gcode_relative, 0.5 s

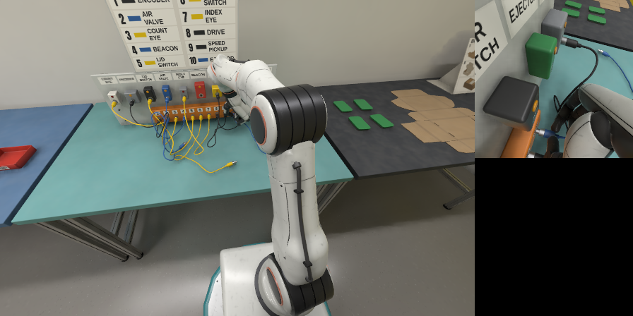R 740 67 886, 36 32 -88, -10 -92 -37, 0, tips 24 50 155, 26 79 157, 9 63 90, -15 61 80, -31 59 73. Base. Head -8 49. Camera 19 146 1407, 65 -9 -75, -14 -99 0

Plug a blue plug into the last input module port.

G91 G1 X0.0 Y0.0 Z0.0 A0.0 B0.0 C0.0 S8.2
M100 (thumb) -0.2 -9.8 2.7
M100 (index) -2.3 14.7 3.4
M100 (middle) -0.2 -0.5 10.9
M100 (ring) 0.3 -1.7 11.0
M100 (little) -0.3 -1.0 6.7
